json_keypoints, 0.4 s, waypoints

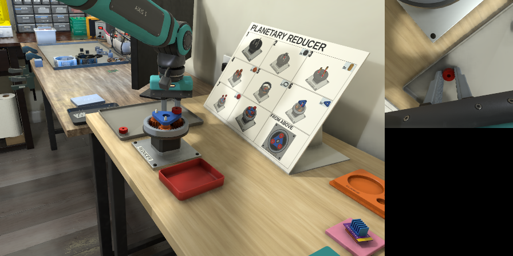R 552 392 20, 0 0 -100, -95 31 0, 22. Camera 255 -378 394, 39 81 -43, 91 -41 5
{"arm": {"points": [551.8, 392.4, 139.9, 571.8, 386.0, 20.0, 532.0, 399.0, 19.9]}}

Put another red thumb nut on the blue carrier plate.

{"arm": {"points": [551.8, 392.4, 159.9, 561.4, 389.4, 40.0, 542.4, 395.6, 39.9]}}
